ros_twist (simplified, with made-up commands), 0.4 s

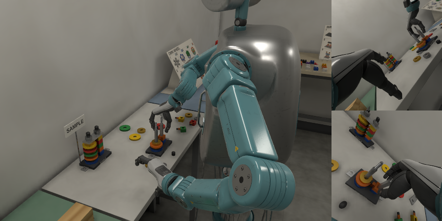R 349 -73 83, 0 0 -100, 100 -9 0, 36, tips 16 21 124, 21 72 125, 4 72 125. L 274 250 82, 55 -33 -77, -66 40 -64, 96, tips 15 12 123, 21 -106 124, 4 -106 125. Base. Camera -36 970 710, 30 -85 -44, -94 -33 0

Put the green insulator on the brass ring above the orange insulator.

right_twist: {linear: {x: -0.003, y: 0.000, z: 0.124}, angular: {x: 0.00, y: 0.00, z: 0.00}}
right_gripper: {position: 0.037}
right_thumb: {thumb_x: 0.000, thumb_y: 0.000, thumb_z: 0.000}
right_index: {index_x: 0.000, index_y: 0.000, index_z: 0.000}
right_middle: {middle_x: 0.000, middle_y: 0.000, middle_z: 0.000}
left_twist: {linear: {x: 0.000, y: 0.000, z: 0.000}, angular: {x: 0.00, y: 0.00, z: 0.00}}
left_gripper: {position: 0.096}
left_thumb: {thumb_x: 0.000, thumb_y: 0.000, thumb_z: 0.000}
left_index: {index_x: 0.000, index_y: 0.000, index_z: 0.000}
left_middle: {middle_x: 0.000, middle_y: 0.000, middle_z: 0.000}
cmd_vel: {linear: {x: 0.000, y: 0.000}, angular: {z: 0.000}}
